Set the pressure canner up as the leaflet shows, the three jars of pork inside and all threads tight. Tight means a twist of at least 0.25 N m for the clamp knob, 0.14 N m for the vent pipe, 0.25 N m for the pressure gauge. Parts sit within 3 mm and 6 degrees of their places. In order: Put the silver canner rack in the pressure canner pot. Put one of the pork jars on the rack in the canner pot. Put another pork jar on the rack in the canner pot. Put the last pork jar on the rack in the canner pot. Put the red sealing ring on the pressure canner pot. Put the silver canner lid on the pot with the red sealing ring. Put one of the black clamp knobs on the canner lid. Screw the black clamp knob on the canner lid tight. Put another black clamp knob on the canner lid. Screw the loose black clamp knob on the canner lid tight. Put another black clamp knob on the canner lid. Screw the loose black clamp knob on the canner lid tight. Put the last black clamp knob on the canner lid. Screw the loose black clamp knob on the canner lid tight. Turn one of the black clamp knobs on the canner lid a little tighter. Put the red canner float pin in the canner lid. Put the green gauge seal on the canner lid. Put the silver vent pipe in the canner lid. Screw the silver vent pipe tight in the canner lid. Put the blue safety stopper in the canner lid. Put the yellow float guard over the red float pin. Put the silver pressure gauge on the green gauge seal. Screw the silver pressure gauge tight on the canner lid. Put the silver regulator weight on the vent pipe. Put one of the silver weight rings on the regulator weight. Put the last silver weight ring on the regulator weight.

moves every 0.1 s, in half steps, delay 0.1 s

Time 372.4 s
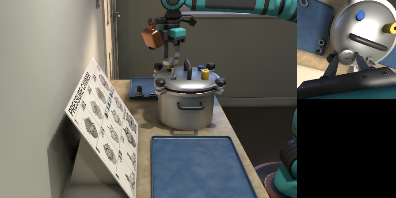C524 R522593545500600500537500407050

R502496501500660500500
R502496500500660500500
R502496500500658500500
R504496499500658500500
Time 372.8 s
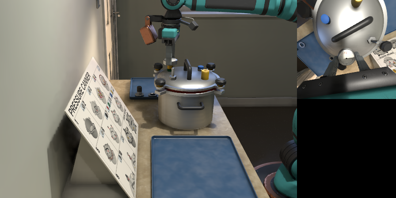C524 R522593545500600500457500410050

R504496500500658500500
R503494500500660500500
R503494500500660500500
R503494499500660500500
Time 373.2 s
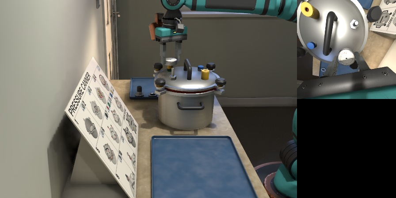C524 R522593545500600500405500470050

R502494501500660500500
R502494500500658500500
R502494500500658500500
R502494499500658500500
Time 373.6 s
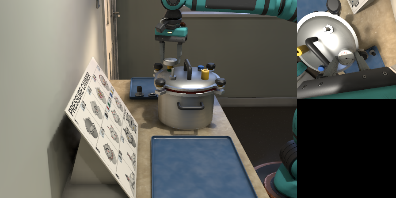C524 R522593545500600500413500549050

R502494499500660500500
R503494500500636500500
R502494501500592500500
hold
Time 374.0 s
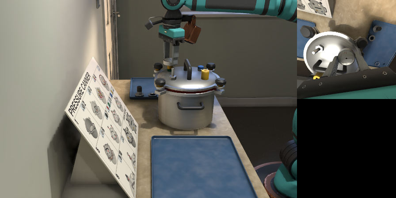C524 R522593545500600500468500595050

R502494501
hold
hold
hold
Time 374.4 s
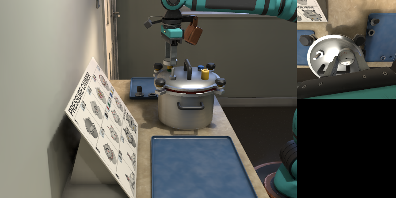C524 R522593545500600500476500597050

R502494500500500500514
R502494500500500500511
hold
hold
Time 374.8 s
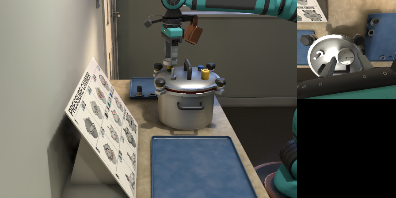C524 R522593545500600500476500597061

R502498499500474500500
R502498499500432500500
R502498499500388500500
R502498501500360500500
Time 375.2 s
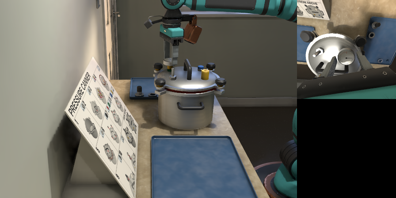C524 R522593545500600500453500588061

R502498501500348500500
R502498501500344500500
R503498500500342500500
R502498499500340500500
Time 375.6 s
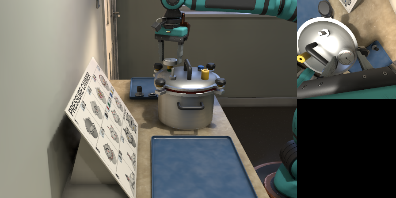C524 R522593545500600500404500529061

R502498499501340502500
R502498500500340502500
R502498500500342502500
R503498499500342500500
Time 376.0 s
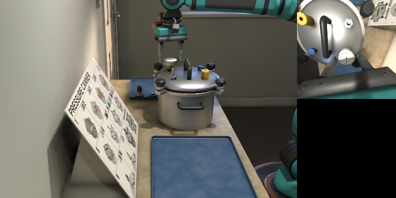C524 R522593545500600500414500449061

R503498499500342500500
R503498500500340500500
R503498500500340500500
R503498501500340500500
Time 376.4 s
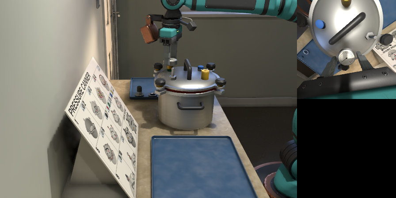C524 R522593545500600500479500402061

R502498500500342500500
R502498500500342500500
R502498498500342500500
R503498499500342500500
